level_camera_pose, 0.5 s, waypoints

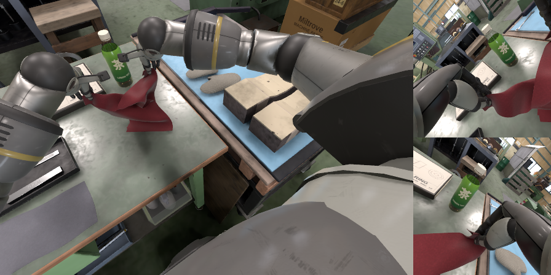R -188 397 512, -13 99 8, -41 -12 90, 0, tips 9 30 105, 15 40 105, 4 41 105, -10 38 102, -23 39 92. L -324 383 389, -8 99 14, 48 16 -86, 0, tips 12 -30 105, 20 -42 106, 4 -42 105, -10 -39 103, -23 -40 92. Camera 1308, 0 84 54, 100 0 0
R453599378487599508459488590000t500500500i500500500m500500500r500500500l500500500 L419596347492599514548516414000t500500500i500500500m500500500r500500500l500500500

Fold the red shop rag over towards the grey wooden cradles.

R447585383484598514494485599000t506521492i502488495m500495497r500501500 L407584347488598517553521418001t502478491i497511496m501505497r500499500l500499500
